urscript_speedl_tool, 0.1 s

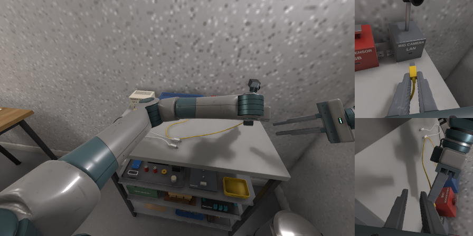R 387 335 382, -71 58 41, -20 -71 67, 26. L 330 370 493, 46 64 62, 88 -24 -41, 14. Base. Head 20 36. Camera 451, 0 60 80, 100 0 0

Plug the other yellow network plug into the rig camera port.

speedl(in_tool([-0.002, -0.106, -0.040, 0.06, 0.03, 0.44]), a=5) # right
rq_move(204) # right
speedl(in_tool([-0.005, 0.028, 0.086, 0.63, 0.13, 0.03]), a=5) # left
rq_move(255) # left
set_base([0.000, 0.000, 0.00])
set_head([0.00, 0.00])
